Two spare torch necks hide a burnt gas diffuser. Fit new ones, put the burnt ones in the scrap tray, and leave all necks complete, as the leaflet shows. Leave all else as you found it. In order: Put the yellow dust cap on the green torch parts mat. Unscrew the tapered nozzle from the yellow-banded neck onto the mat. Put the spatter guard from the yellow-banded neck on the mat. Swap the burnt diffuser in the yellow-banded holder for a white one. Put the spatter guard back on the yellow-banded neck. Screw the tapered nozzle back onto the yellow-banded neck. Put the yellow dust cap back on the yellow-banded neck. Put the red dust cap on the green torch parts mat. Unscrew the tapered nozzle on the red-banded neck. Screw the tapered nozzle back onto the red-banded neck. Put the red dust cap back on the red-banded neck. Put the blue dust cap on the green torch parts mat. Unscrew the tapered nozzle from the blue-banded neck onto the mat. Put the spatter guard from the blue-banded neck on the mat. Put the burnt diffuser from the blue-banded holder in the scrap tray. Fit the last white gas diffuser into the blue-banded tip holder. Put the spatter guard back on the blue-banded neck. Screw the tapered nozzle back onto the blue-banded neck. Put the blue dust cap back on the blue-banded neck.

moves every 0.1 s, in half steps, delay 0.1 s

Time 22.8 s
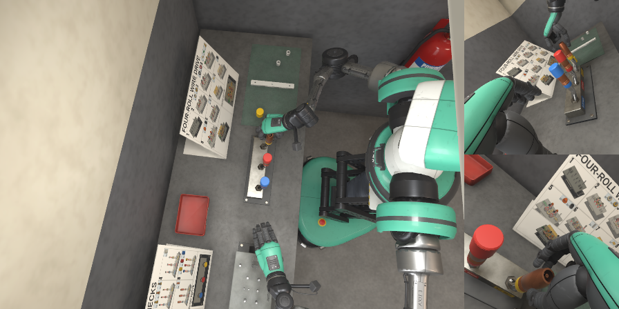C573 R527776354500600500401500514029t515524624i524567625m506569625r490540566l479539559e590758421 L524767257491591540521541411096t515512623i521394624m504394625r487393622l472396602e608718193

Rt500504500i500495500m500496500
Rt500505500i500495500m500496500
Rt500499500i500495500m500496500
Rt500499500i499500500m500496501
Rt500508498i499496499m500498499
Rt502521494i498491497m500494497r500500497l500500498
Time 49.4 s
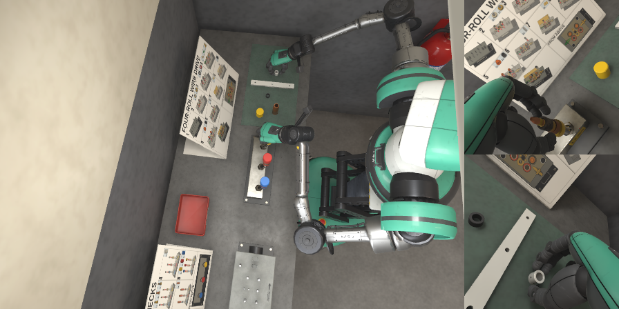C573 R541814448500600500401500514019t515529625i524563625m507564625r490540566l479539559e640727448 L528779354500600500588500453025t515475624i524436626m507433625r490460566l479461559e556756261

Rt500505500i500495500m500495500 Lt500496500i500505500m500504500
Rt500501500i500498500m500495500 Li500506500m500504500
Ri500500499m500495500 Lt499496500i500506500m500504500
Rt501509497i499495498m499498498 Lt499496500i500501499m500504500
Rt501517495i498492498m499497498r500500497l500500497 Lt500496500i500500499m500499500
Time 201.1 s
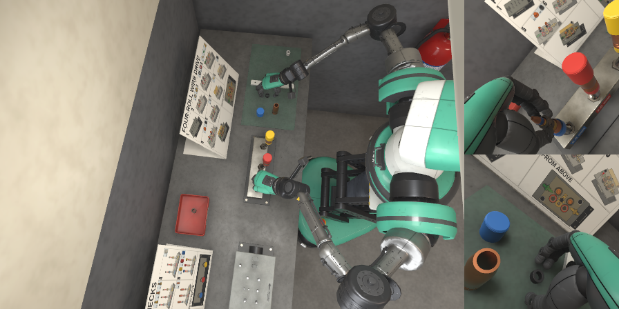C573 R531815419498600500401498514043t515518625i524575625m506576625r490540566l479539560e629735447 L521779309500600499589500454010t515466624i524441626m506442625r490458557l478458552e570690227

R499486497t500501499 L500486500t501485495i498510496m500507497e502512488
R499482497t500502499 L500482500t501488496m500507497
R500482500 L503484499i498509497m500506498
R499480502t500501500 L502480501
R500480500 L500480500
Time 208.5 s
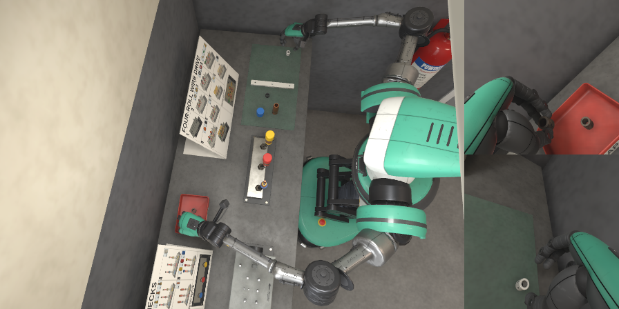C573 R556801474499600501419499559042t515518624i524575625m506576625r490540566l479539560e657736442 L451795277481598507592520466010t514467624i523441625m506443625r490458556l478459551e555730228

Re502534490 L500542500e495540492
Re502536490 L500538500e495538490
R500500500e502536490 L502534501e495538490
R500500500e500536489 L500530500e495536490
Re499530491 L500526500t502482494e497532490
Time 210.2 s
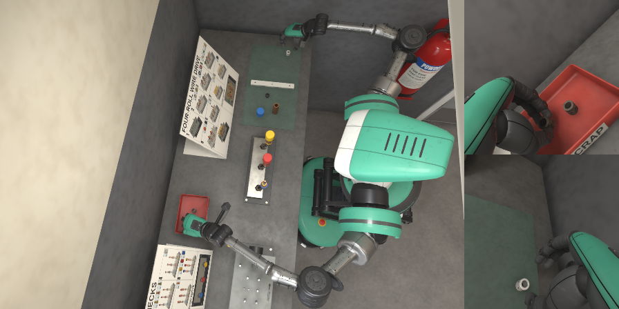C573 R556801474499600500419499559042t515518624i524575625m506576625r490540566l479539560e658750438 L451809277481598507592520466010t515467624i523441625m506443625r490458556l478459551e553745224

R500518500 L497510501497500492500
R500522500 L496510500497500492500
R500524500 L496510500497500492500
R500524500 L496510500497500490500
R500524500498498499500 L497510501497500490500
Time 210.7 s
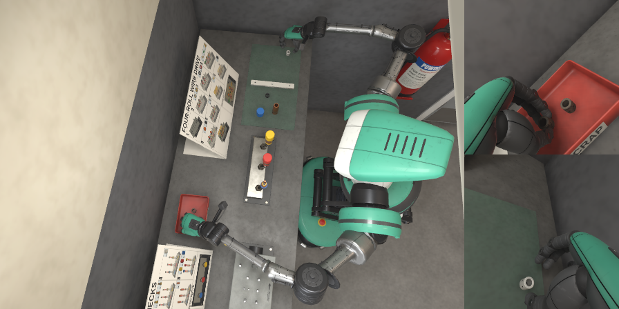C573 R556807474499600500419499559042t515518624i524575625m506576625r490540566l479539560e657750438 L450812277488599504593513465010t515467624i523441625m506443625r490458556l478459551e550746227

R500526500 L497508501497500492500
R502522501 L499506502496500494500
R502518501 L500506500498500493500
R503514499 L498504499498500495500
R503512499
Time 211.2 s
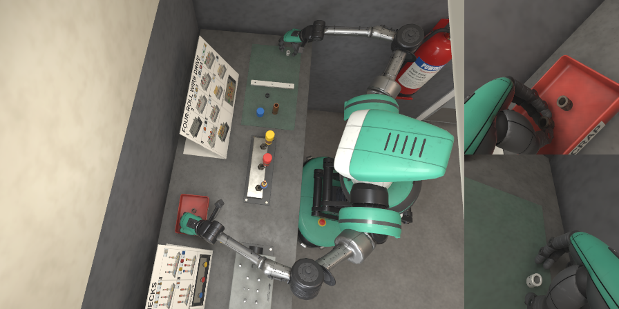C573 R556812474500600499419500558042t515518624i524575625m506576625r490540566l479539560e657751438 L450814278494600502594506465010t515467624i523441625m506443625r490458556l478459551e548747229

L499502502499500497500
hold
R500500500
hold
Rt500502500i500498500m500498500 Lt501486495i499509497m500506497
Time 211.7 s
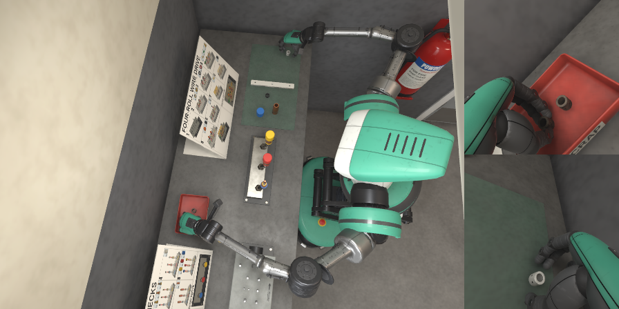C573 R556814474500600500419500558042t515518624i524575625m506576625r490540566l479539560e657750438 L450814278497600501594503465010t515467624i523441625m506443625r490458556l478459551e548748230

Rt500505500i500495500m500495500 Lt500495499i500503499m500502499
Lt500501500i500499500m500499500
Rt500504500i500495500m500495500 Lt500501500i499498500m500499500
Rt500504500i500495500m500495500 Lt500502500i499498500m500498500
Ri500495500m500495500 Lt500502500i499498500m500498500
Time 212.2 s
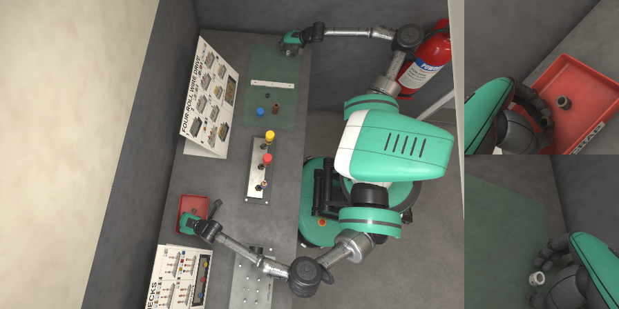C573 R556814474500600500419500558032t515523624i524569625m506570625r490540566l479539560e657751439 L450814278497600501594503465014t514469624i523439626m506441625r490458556l478459551e548748230

Rt500504500i500495500m500495500 Lt500505500i500494500m500492500r500501501l500501501
Rt500504500i500495500m500495500 Lt501510500i500489500m500487500r500503503l501502503
Rt500504500i500495500m500495500 Lt501510500i501489500m500487500r500502506l501502505
Rt500504500i500495500m500495500
Rt500504500i500495500m500495500 Lt500503500r500500503
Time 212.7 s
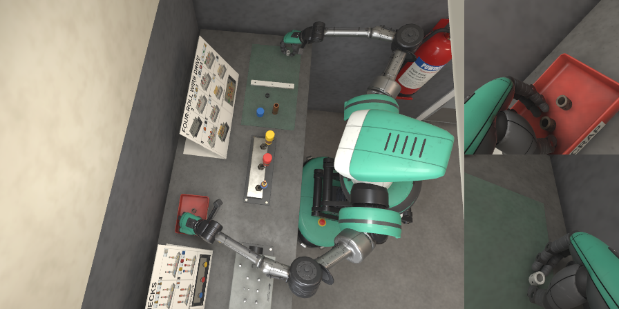C573 R556814474500600500419500558018t515528624i524561625m506562625r490540566l479539560e657751439 L450814278497600501594503465037t515479624i523428626m506427625r490460560l479461555e548748230

Rt500504500i500495500m500495500 Lr500500502l500500502
Rt499505500i500495500m500495500 Lr500500502
Rt499500500i500494500m500501500 Lr500500502l500500502
Rt500508498i499497499m500497498l500500499 Lr500500502l500500502
Rt501516495i498495497m500493496r500500497l500500497 Lr500500502
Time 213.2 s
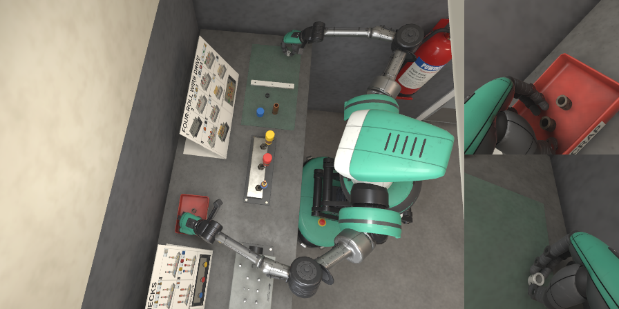C573 R556814474500600500419500558012t515530625i524555626m506559626r490540566l479539560e657751439 L450814278497600501594503465040t515481624i524426626m506426625r490460564l479461558e548748230

Rt502519494i498494497m500491496 Ll500500502
Rt502514495i499494497m500493497r500500497
Rt502513496r500500497l501501498
Rl501501498
Rt501513496i498494498r500500497l501501498
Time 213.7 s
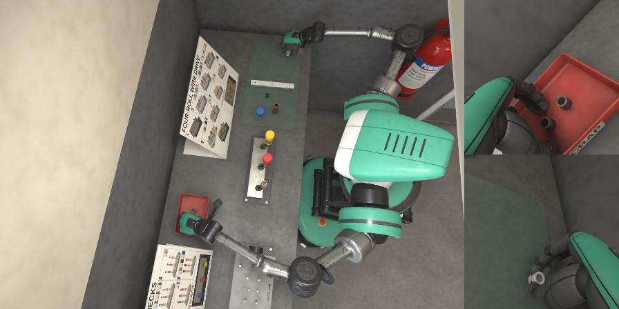C573 R556814474500600500419500558010t516532624i524556625m507558625r490540562l479540556e657751439 L450814278497600501594503465040t515481624i524426626m506426625r490460566l478461560e548748230

Rr500500497l500500498
hold
Rr500501497l500500498
R502498501
hold
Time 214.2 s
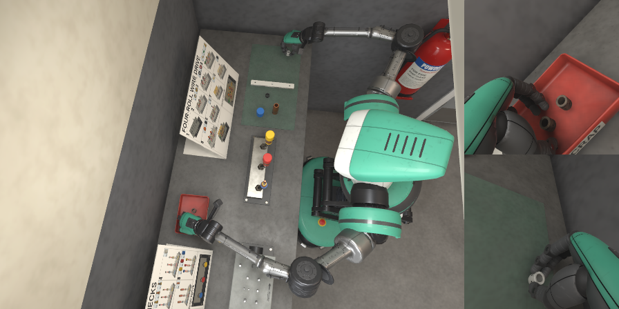C573 R556814474500600500419500558010t516532624i524557625m507558625r491541557l479540552e657750438 L450814278497600501594503465040t515481624i524426626m506426625r490460566l478461560e548748230

Rr499501499l500501499
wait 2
R500496500r500501499l500501499 L500494500
R500484500e498480499 L501482498e504486501
R502468501e500458500 L501466498499500502500e507472505
R502456501502500501500e501444503 L503452499e510458508
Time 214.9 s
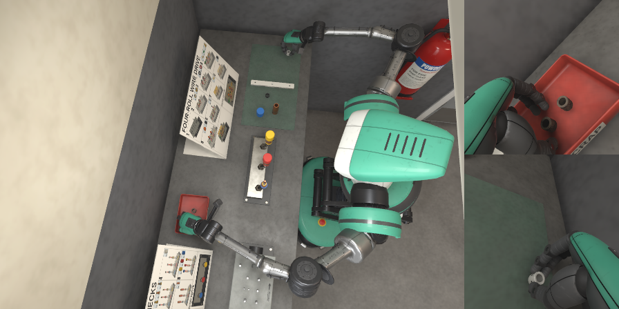C573 R556813474500600499419500558010t516532624i524557625m507558625r490542556l478542551e657749438 L450813278497600501594503465040t515481624i524426626m506426625r490460566l478461560e548747231

R503448499501500503500e502442505 L504446500e509456510
R502446501e502442505 L502444501502500501500e508454512
R500448500e502446505 L500448500e508456512
R498456499e500454506 L498456499e507460511
R500462500e502458507 L500464500e504466512
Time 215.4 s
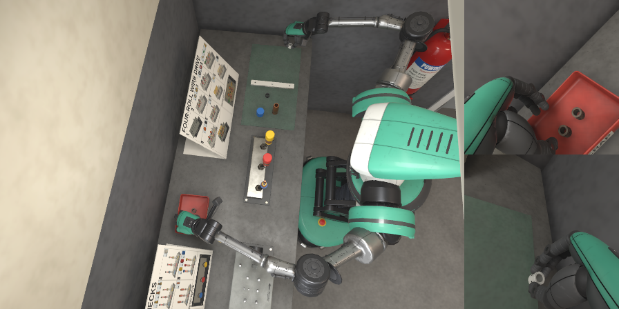C573 R556799474499600500419499558010t516532624i524557625m507558625r490542556l478542551e658734439 L450798277495600501594505465040t515481624i524426626m506426625r490460566l478461560e550735233

R500458500e502456507 L500460500e506464513
R500456500e502454507 L500456500e506462513
R502456501e500456506 L500458500e505462515
R500460500e500458506 L500462500e506466513
R500458500e500456504 L501456498e507464511
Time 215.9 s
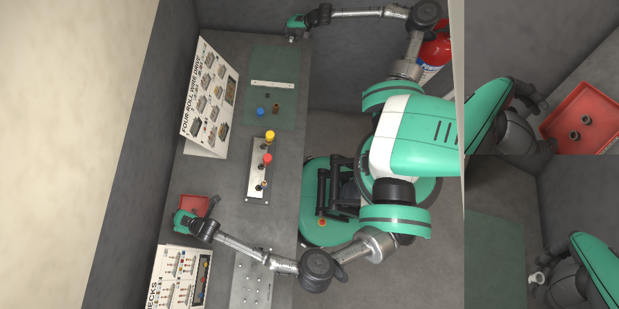C573 R556787474499600500419499558010t516532624i524557625m507558625r490542556l478542551e658721441 L450786277496600502594505465040t515481624i524426626m506426625r490460566l478461560e552724237

R500456500e500458504 L502444501499500502500e510456508
R501458498e499460504 L504434500499500504500e511450504
R500464500501500498500e498462506 L505438498500500504500e513452500
R500468500e496460505 L504440500500500504500e513452500
R498474499e496462505 L503450499e510456502
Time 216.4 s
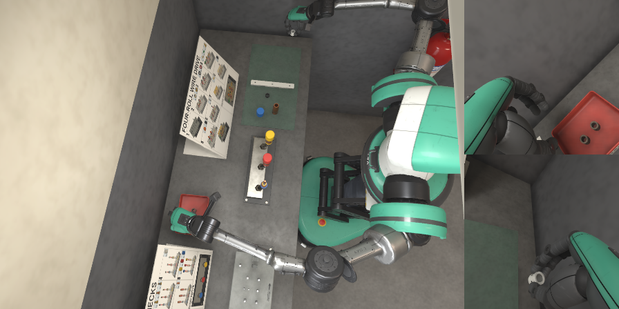C573 R556777474500600500419500558010t516532624i524557625m507558625r490542556l478542551e658712442 L451773277494600501594506465040t515481624i524426626m506426625r490460566l478461560e554714238

R500486500 L503470499
R500496500e497488501
L500502500500500500500
R498496499
L500498500
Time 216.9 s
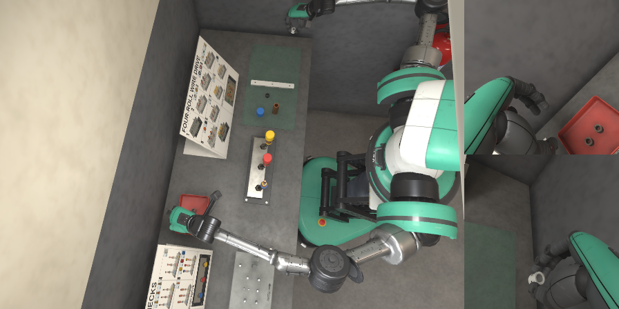C573 R556774474500600500419500558010t516532624i524557625m507558625r490542556l478542551e657706443 L451766277492600501593508465040t515481624i524426626m506426625r490460566l478461560e556708239

hold
R498496493 L509496499
R495492479 L525496497
R491488462 L541498492
R487482448 L554500488
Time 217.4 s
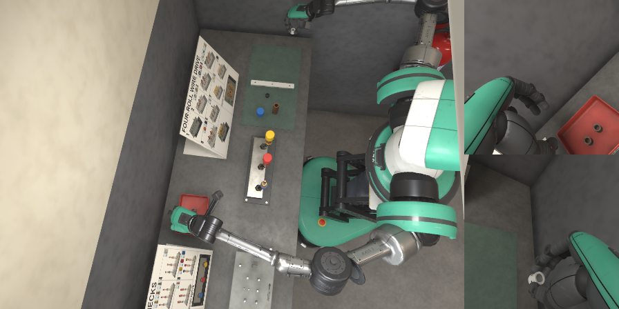C573 R555774472500600500419500558010t516532624i524557625m507558625r490542556l478542551e657706443 L453766277492600501593508465040t515481624i524426626m506426625r490460566l478461560e557706236

R482478435 L562500489
R478478423498498499500m499492497r500501500 L564498488502504501500
R477478414498494499500t501515495i498492497m499491496 L565498486504510501500
R476476412500490500500t501517494i498491496m499490495 L567500487505520504500
R476474412500488500500t501518494 L567500487507528505500
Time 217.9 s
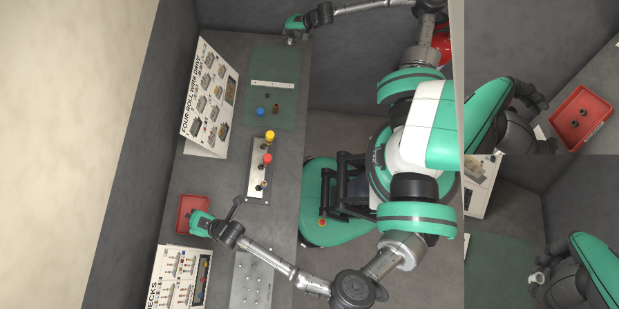C573 R551769455500600500418500557010t516532624i524557625m506558625r490543556l478542551e655707443 L469766274491600503592510463040t515481624i524426626m506426625r490460566l478461560e567700223

R474476409500488500500 L567500487509532505500
R474480409500488500500 L565498486511532506500
R478486411500488500500 L564498484511532506500
R482492412500488500500 L563500481509532505500e554536454
R483494410500486500500 L563500481508534507500
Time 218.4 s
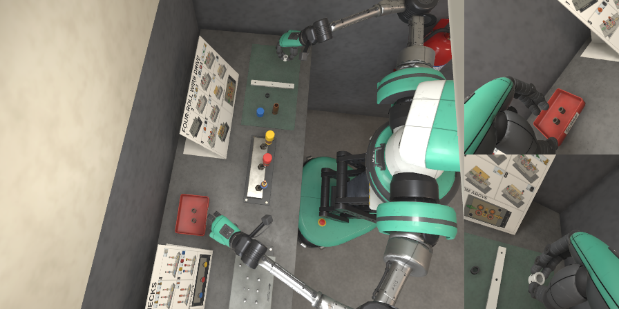C573 R544763429500600500412500547009t516532624i524556625m506558625r490543556l478542551e645717447 L488766271486598514576520439040t515481624i524426626m506426625r490460566l478461560e584710204

R480492411500486500500 L561498480508534507500e551534466
R478492411500488500500 L562500476509532505500
R478494411500488500500 L561500474511532506500
R478496411500488500500 L560502471511532506500
R478494411500488500500 L560500471509534505500
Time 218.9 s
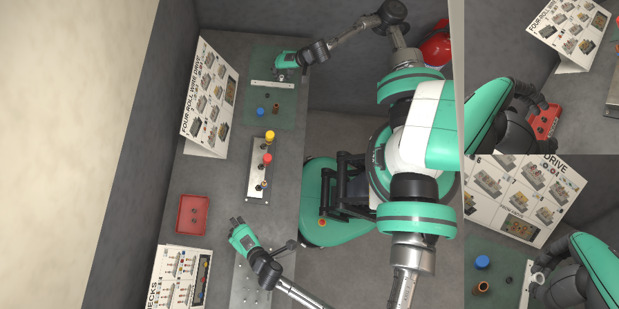C573 R539762407500600501407499537009t516532624i524556625m506557625r490543556l478542551e630732447 L502766266485596525557528423040t515481624i524426626m506426625r490460566l478461560e596718197

R478494411501488498500e409546468 L559500473509534505500
R478492411500488500500 L557500474509532505500
R478492411502486501500 L555500474509530505500
R480494411500486500500 L550500476509528505500
R480492411500488500500 L539500481507522505500
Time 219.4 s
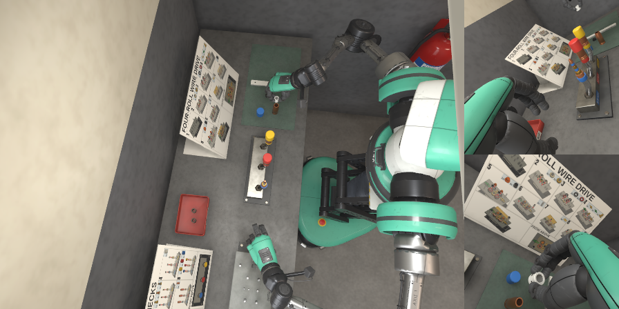C573 R533760384500600501404499526009t516532624i524556625m506557625r490543556l478542551e607744439 L518766260488593535531537413040t515481624i524426626m506426625r490460566l478461560e607726193

R480492411500488500500 L526500486504514501500
R482492412500488500500 L512500492502508501500
R483492410499490502500
R486494407499492502500e438486444
R486496407e441468448
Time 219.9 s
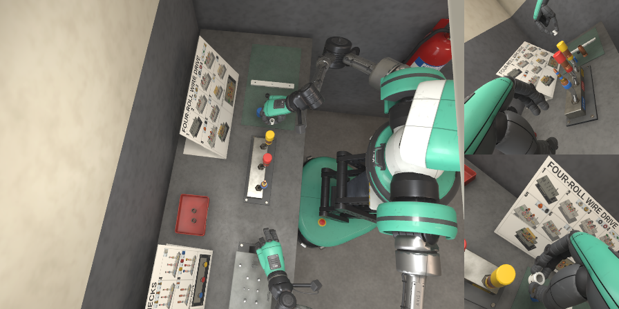C573 R528758360500600501401500516009t516532624i524556625m506557625r490543556l478542551e588748424 L524766257490591540520541411040t515481624i524426626m506426625r490460566l478461560e610728193

R490498408500498500500e444458449
R489498410e450454447
R489498410e454458442
R489498410
R487500410
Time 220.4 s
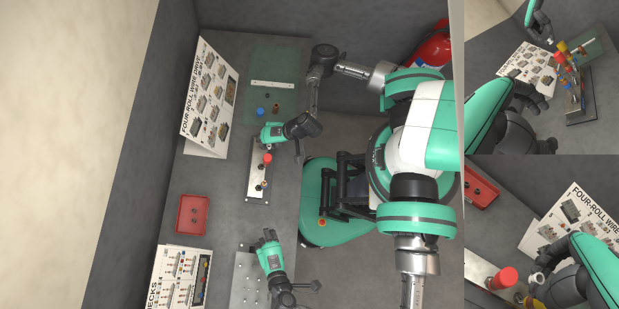C573 R525758336500600502401500514009t516532624i524556625m506557625r490543556l478542551e573738409 L524766257490591540520541411040t515481624i524426626m506426625r490460566l478461560e610728193

R486502411e469488422
R487502416e475472431
R491506428t500519493i499492497m499492496e482462446
R494520447e489468466
R497528469
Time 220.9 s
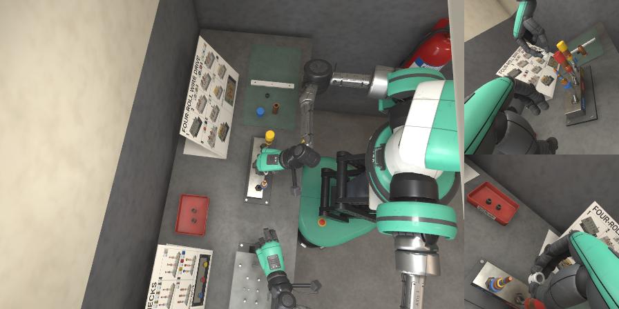C573 R521759313500600502401500514009t516533624i524556625m506557625r490543556l478542551e565732390 L524767257490591540520541411040t515481624i524426626m506426625r490460566l478461560e610728193

R499528487e498500493
R501522496
Rt500516495i498494498m501489495
hold
R500498500
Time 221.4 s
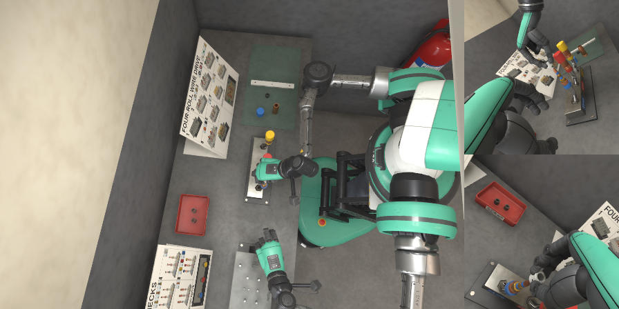C573 R521765309500600502401499514007t515535623i525554624m505559625r490543556l478542551e565730388 L524767257490591540520541411040t515481624i524426626m506426625r490460566l478461560e610728193

hold
R500502500t500514495i498496498m499489495
R502506501503500503500t500510496i498497499m499491496
R502512501505500504500
R503512499504500506500t500510497
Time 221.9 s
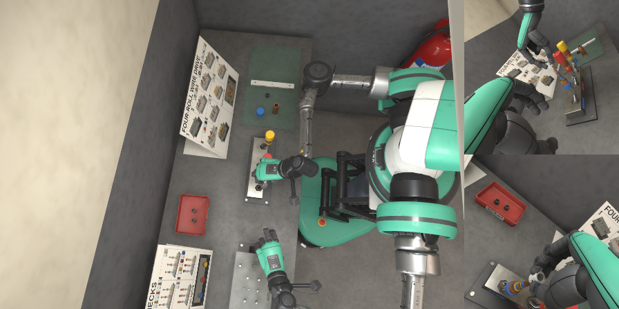C573 R521766309498600503401498514008t515534623i524555625m505559625r490543556l478542551e564731387 L524766257490591540520541411040t515481624i524426626m506426625r490460566l478461560e610728193

R503514499505500504500
R502514501503500503500
R502514501
R502514501
R500514500
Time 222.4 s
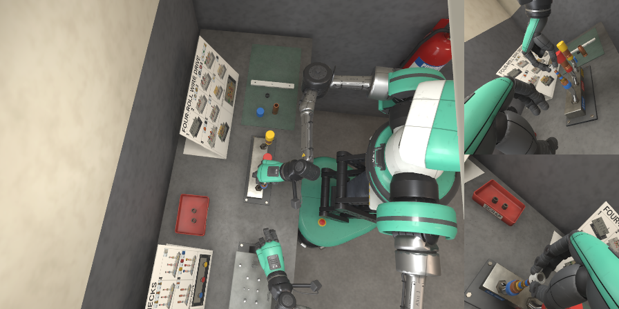C573 R521769309495600505401495514008t515534624i524555625m505559625r490543556l478542551e565732387 L524767257490591540520541411040t515481624i524426626m506426625r490460566l478461560e610728193

R499514502
R499512502
R500510500
R500508500
hold
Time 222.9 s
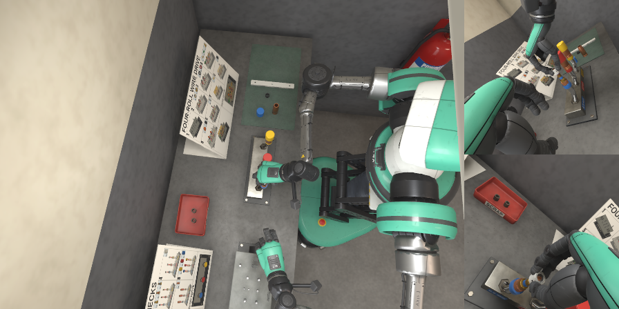C573 R521772309495600505401495514008t515534624i524555625m505559625r490543556l478542551e565734387 L524766257490591540520541411040t515481624i524426626m506426625r490460566l478461560e610728193

hold
hold
R500502500
R502506501
R502508501499500502500
R502508501
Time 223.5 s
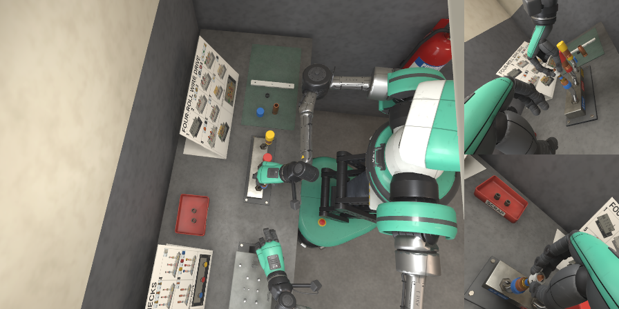C573 R522774309495600505401495514008t515534624i524555625m505559625r490543556l478542551e565734387 L524766257490591540520541411040t515481624i524426626m506426625r490460566l478461560e610728193

R501510503
R499512502t499511497
R499510502
R499510502t499513496i499496498m500491496
R499510502t499511497i499497499
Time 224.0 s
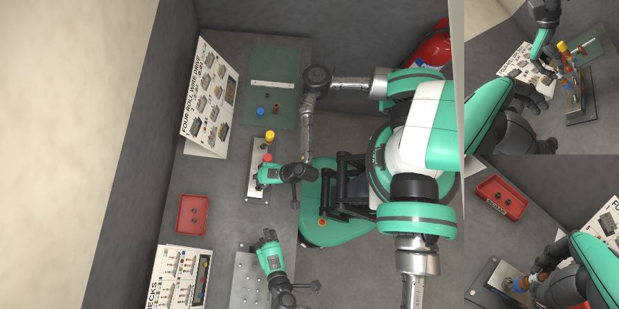C573 R522777309495600505401494514008t515533624i524555625m505559625r490543556l478542551e565736388 L524766257490591540520541411040t515481624i524426626m506426625r490460566l478461560e610728193

R499510502t499513496i499496499
R499508502t500515495i499495499m500490496
R499508502t500517494i498493498m500489495
R499506502
R499506502t500518494i498493497m500488495
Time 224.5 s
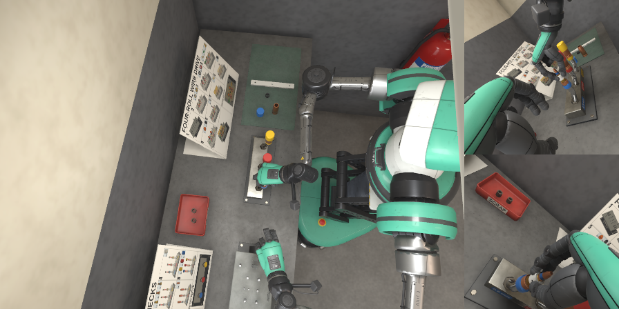C573 R522778309495600505401494514007t515534624i524554625m505558625r490543556l478542551e565737388 L524766257490591540520541411040t515481624i524426626m506426625r490460566l478461560e610728193

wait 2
R501506503500500500500t500514496i499495498m500491496
R501504503t500505499i500498500m500497499
Rt500499500i500501500m500501500
R499502502t500499500m500501500
Rt500498500i499502500m500502500
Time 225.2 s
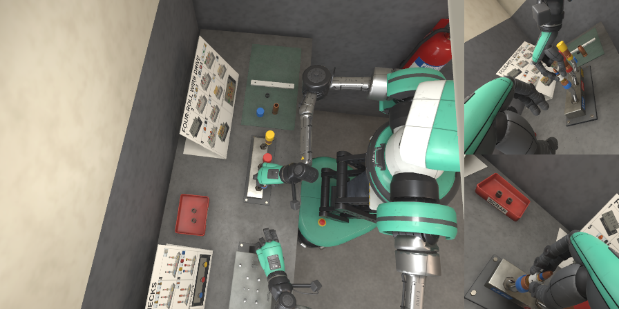C573 R522778309494600505401493514009t516533624i524555625m505559626r490543556l478542551e565737388 L524766257490591540520541411040t515481624i524426626m506426625r490460566l478461560e610728193

R502500501t500498500i499502500m500502500
R502498501t500495500i500507500m500506500r500499501l500499501e498492499
Rt500489500i500516500m501511500r500499502
Rt500488500i500520499m501514500r500498506l501498505
Rt500492500i500513500r500499504l500499503
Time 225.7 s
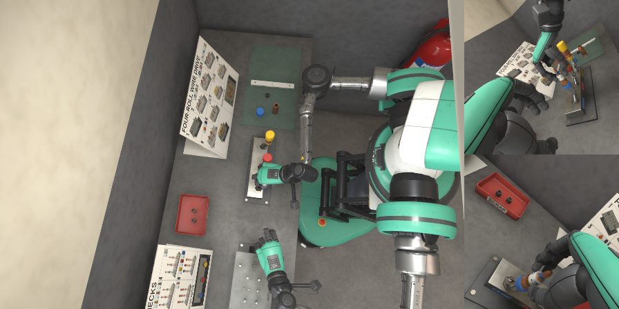C573 R522779309494600505401494514029t515524624i524568625m505568626r490542557l478541552e565736388 L524766257490591540520541411040t515481624i524426626m506426625r490460566l478461560e610728193

Ri500504500l501498506
Rr500498503
R500496500m501500500r500498503l501499504
R500486500r500499503
R500470500r500500502
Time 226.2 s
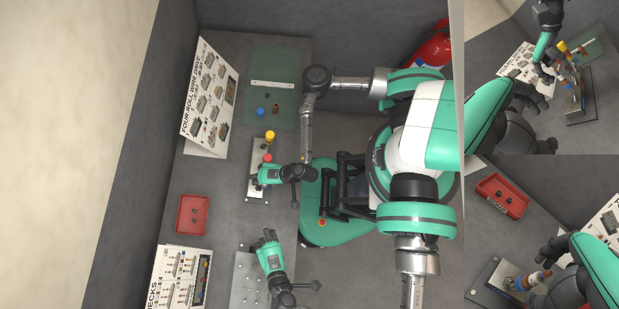C573 R522778309494600505401494514042t515518624i524575625m506575626r490539563l479539558e565736388 L524766257490591540520541411040t515481624i524426626m506426625r490460566l478461560e610728193

R500454500
R501444503r500501501
R501436513r500501501
R504434529
R507456556e511478551
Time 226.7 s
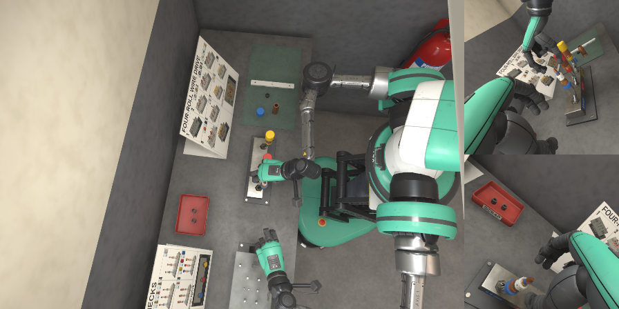C573 R522765311494600505401494514042t515518624i524575625m507575626r490540565l479539559e565730390 L524767257490591540520541411040t515481624i524426626m506426625r490460566l478461560e610728193

R510480581
R510496593
R509500595499500497500
R509502595
R510502593e550502583
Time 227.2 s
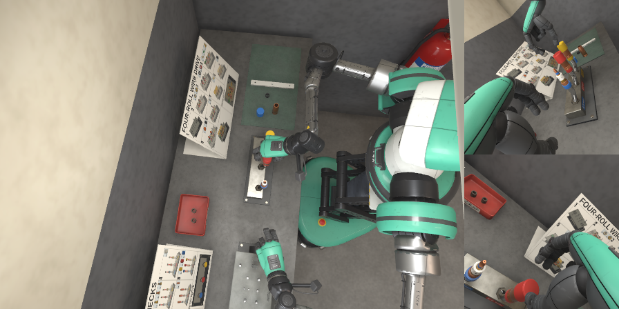C573 R524760330494600504401494514042t515518624i524575625m507575626r490540566l479539559e571730407 L524766257490591540520541411040t515481624i524426626m506426625r490460566l478461560e610728193

R510502592499500497500
R511502590
R508500591
R508500593501500498500
R508502593499500497500e575494562
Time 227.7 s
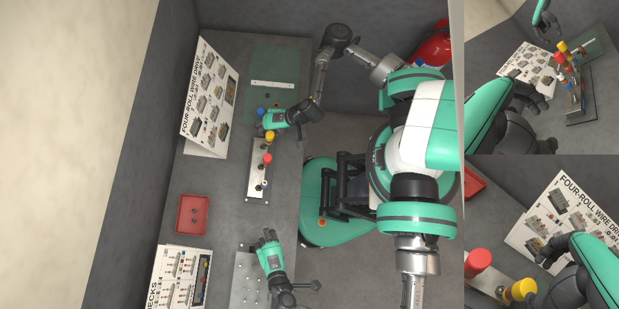C573 R526761357496600503401495514042t515518624i524575625m507575626r490540566l479539559e590731431 L524766257490591540520541411040t515481624i524426626m506426625r490460566l478461560e610728193

R508506593
R506512592
R504518591499500497500
R503526589
R504530587
